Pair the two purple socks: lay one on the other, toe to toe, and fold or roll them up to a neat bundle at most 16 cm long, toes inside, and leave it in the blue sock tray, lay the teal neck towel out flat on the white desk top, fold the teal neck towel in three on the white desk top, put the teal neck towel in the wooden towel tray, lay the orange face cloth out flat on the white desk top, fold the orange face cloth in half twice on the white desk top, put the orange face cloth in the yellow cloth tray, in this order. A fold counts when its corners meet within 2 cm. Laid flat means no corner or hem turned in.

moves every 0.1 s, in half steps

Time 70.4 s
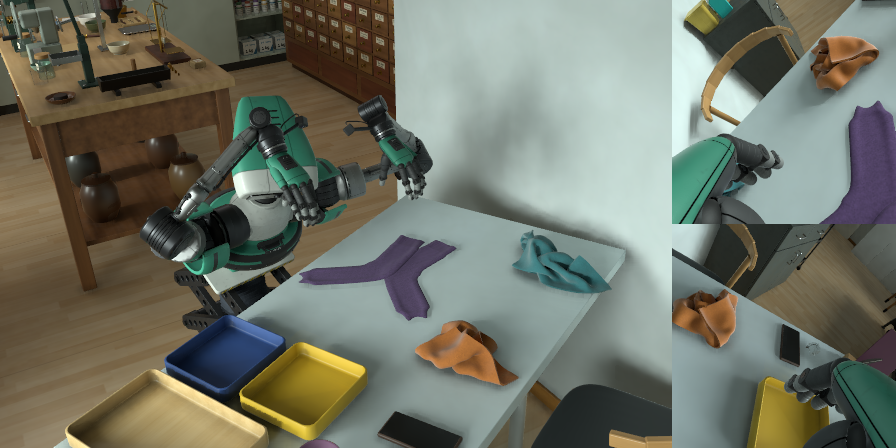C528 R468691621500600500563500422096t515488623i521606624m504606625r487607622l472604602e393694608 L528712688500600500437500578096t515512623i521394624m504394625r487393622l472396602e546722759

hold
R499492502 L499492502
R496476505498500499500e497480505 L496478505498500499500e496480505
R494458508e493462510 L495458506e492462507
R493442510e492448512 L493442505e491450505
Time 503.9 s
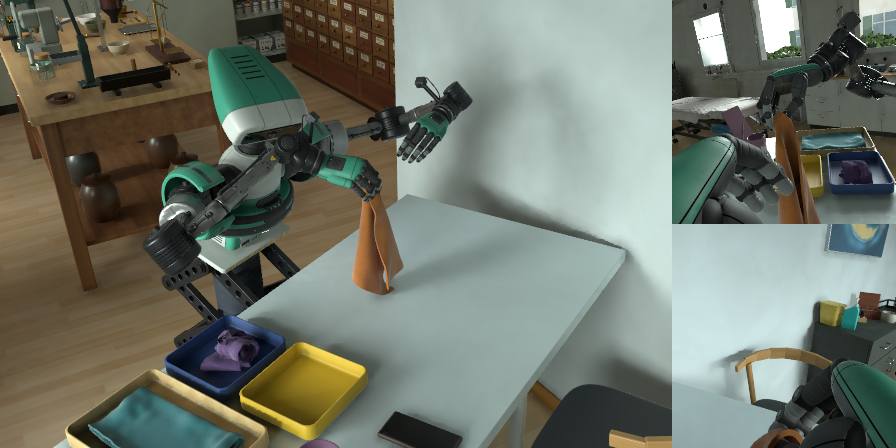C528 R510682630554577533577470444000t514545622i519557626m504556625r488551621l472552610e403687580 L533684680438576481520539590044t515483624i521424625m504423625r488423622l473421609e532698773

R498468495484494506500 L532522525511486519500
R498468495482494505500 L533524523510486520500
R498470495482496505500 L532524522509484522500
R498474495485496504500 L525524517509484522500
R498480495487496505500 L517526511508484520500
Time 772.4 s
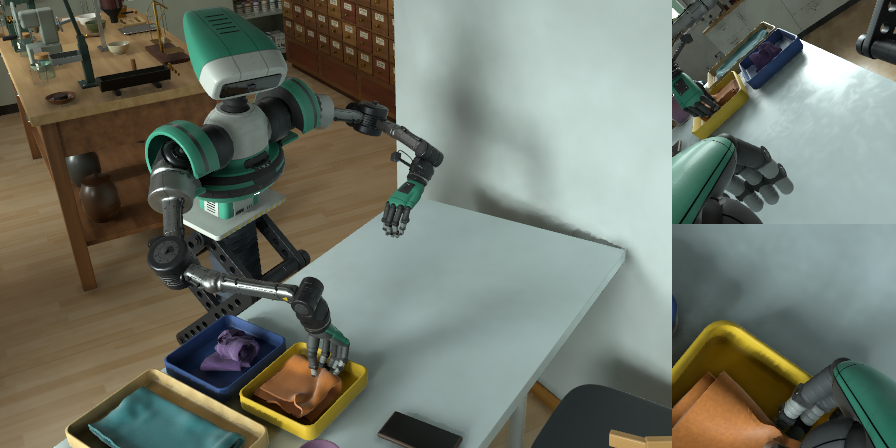C528 R474762564478593472558536574004t518540623i520561626m504559626r487552622l472553609e399704592 L528744691490599490567514573046t515484624i521423625m504423625r487422622l473421610e516698785

R499504502
R499506502
R497506501
R498506499
R500506500
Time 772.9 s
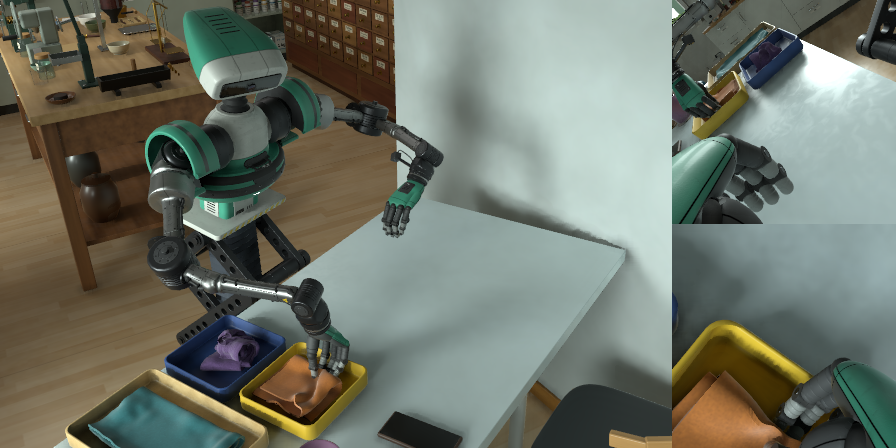C528 R474763564478593472558536574004t518541623i520561626m504559626r487552622l472553609e399705592 L528744691490599490567514573046t515484624i521423625m504423625r487422622l473421610e516698785

R500506500500502500500
R499508502
hold
R500498500
hold
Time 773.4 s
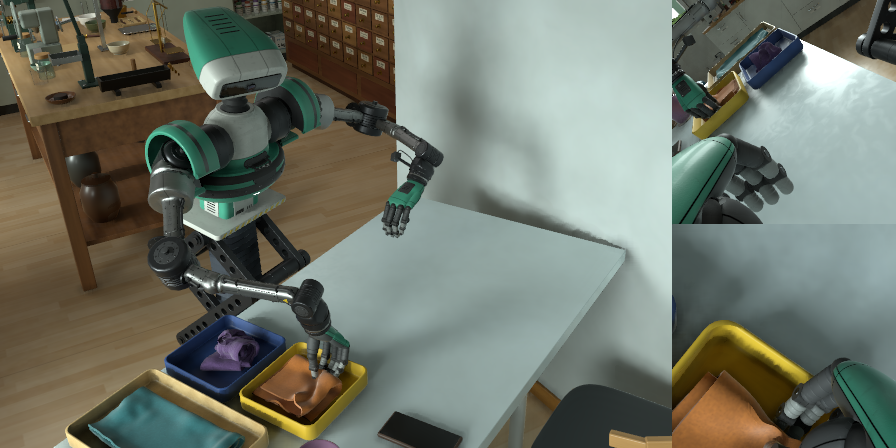C528 R474763565478593472558536573004t518541623i520561626m504559626r487552622l472553609e399705592 L528744691490599490567514573046t515484624i521423625m504423625r487422622l473421610e516698785

hold
R498502499
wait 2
R499500502501500498500
R500500504504500497500t500516494i500485495m501493497r500502500l500502500
R500500504506500496500t498503499i500493497m501497498r500506500l500505500
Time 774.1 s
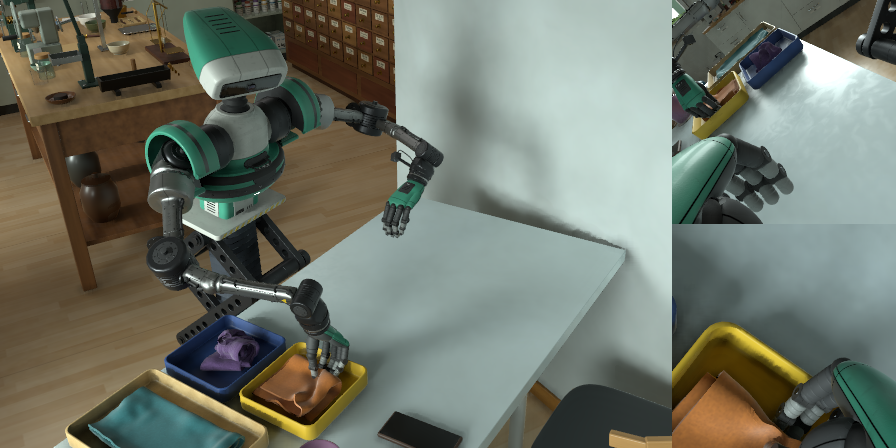C528 R474763565479594473559534574005t518540623i521561627m504559626r487553622l472554609e398705592 L528744691490599490567514573046t515484624i521423625m504423625r487422622l473421610e516698785

R500500504506500496500t497494501i501498499m500500499r500508500l500509500
R498502504504500495500t497492501i500500499m500502499r500508500l500506500
R498502504504500495500t496494501i500499499m500501499r500504500l500505500
R499500502507498495500t497493500i500502498m500505499r500505500l500506500
R500500500507498495500i500501499r500503500l500504500
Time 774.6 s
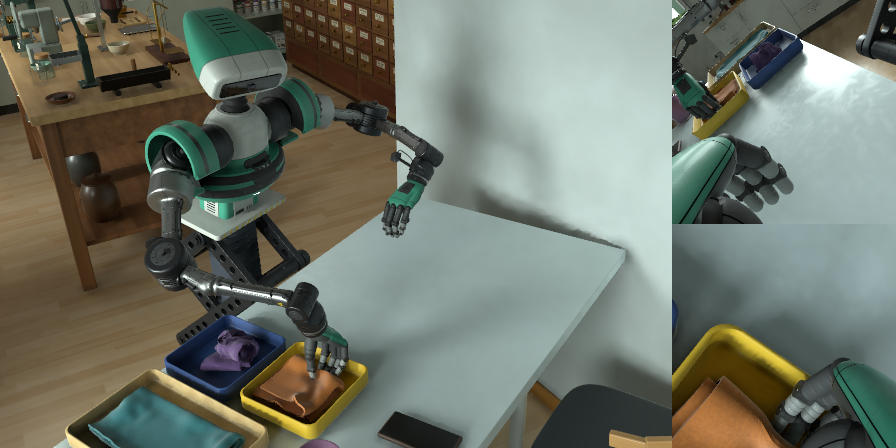C528 R474763566483596478559528576016t514531624i521562625m504561625r487562622l473564610e397705592 L528744691490599490567514573046t515484624i521423625m504423625r487422622l473421610e516698785

R499498497508500493500t499492500i500505499m500508500r500505500l500506500
R499498497508500493500i500504500m500507500
R496498498510500494500t500492500i500505500m500508500r500505500l500505500
R498498499509500495500t500493500i500504501m500503501r500504500l500504500
R499496497507500495500t501494500m500501501r500504500
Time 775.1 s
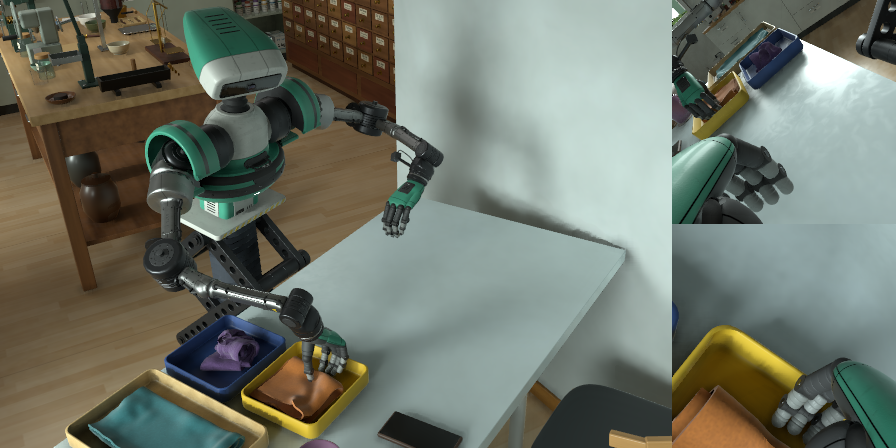C528 R474763566488598485561519577033t514521624i521568625m504571625r487569622l473571609e396706592 L528744691490599490567514573046t515484624i521423625m504423625r487422622l473421610e516698785

R501494498508500493500t501494500i500503501m500501501r500504500l500504500
R500490500508500493500t501496500i500502500
R498486499510500494500t501497500i500503500m500502500r500503500l500503500
R498484499507500495500t501500500
R499482497507500495500t500502500i500503500m500502500r500502500l500502500
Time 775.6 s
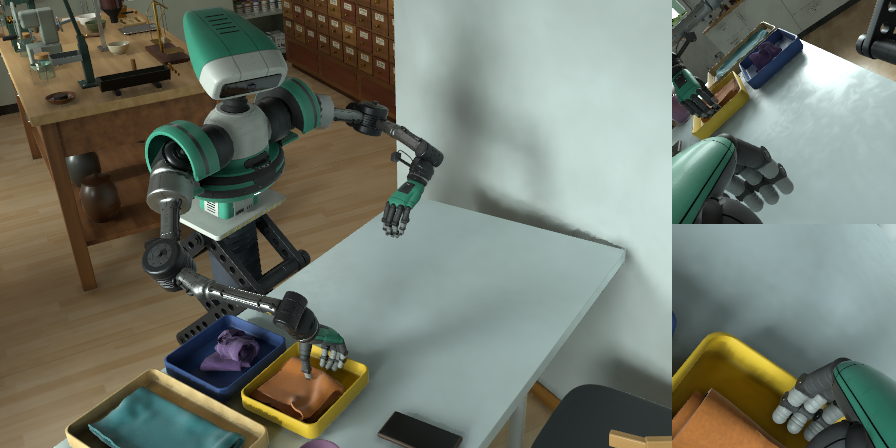C528 R474761566493599491561511578040t515517624i521572625m504572626r487573622l473574610e396706592 L528744691490599490567514573046t515484624i521423625m504423625r487422622l473421610e516698785

R500482500507500495500t500503500
R500480500506502496500t500501500i500502500m500502500r500502500l500502500
R500482500504504497500
R501478498504504497500t500499500i500502500m500502500r500502500l500502500
R499478497504506497500
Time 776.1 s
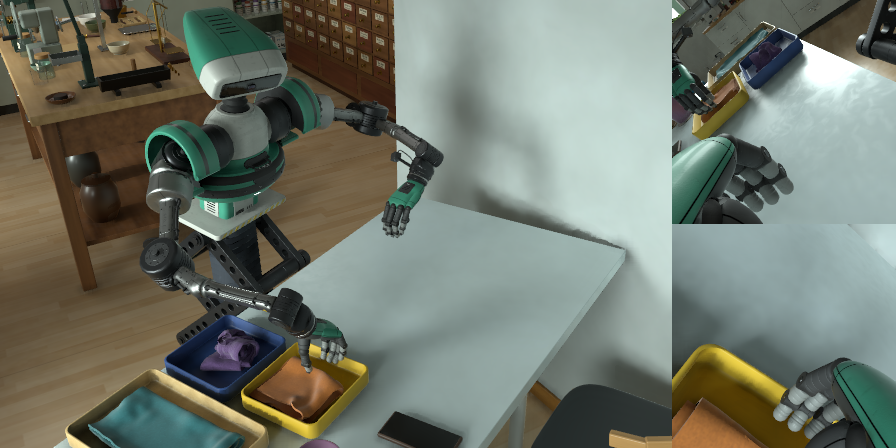C528 R475755566497600496563505577041t515519624i521575625m504575626r487575622l473577610e395705592 L528744691490599490567514573046t515484624i521423625m504423625r487422622l473421610e516698785

R499476497504506497500i500501500
R498486499
hold
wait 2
R492486489501510498500l500501500
R483474481501520498500t500499501i500501500m500501500r501501500
